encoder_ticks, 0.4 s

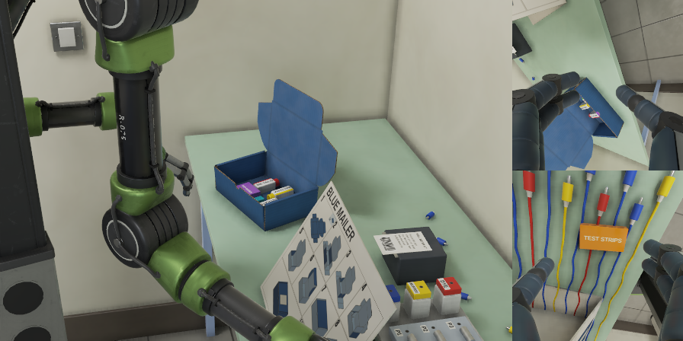R joints 64 -10 89 41 -68 99, 284 -488 87, 1 0 -100, -100 -9 0, 99, tips 0 -59 146, 12 57 147, -12 58 147. L joints -5 -42 128 -18 -86 -30, 269 229 199, 53 -12 -84, -61 63 -48, 40, tips 0 29 145, 12 -28 146, -12 -27 146. Torso joints 845. Base. Camera -203 -1137 1043, 39 79 -48, 90 -44 0
2777,1937,3060,2509,1273,3174,99,0,-59,146,12,57,147,-12,58,147,1996,1566,3501,1841,1068,1709,40,0,29,145,12,-28,146,-12,-27,146,845,0,0,2048

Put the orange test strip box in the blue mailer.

2784,1946,2961,2529,1408,3196,100,0,-59,146,12,58,147,-12,58,147,1995,1566,3501,1841,1068,1709,40,0,29,145,12,-27,146,-12,-28,146,845,0,0,2048
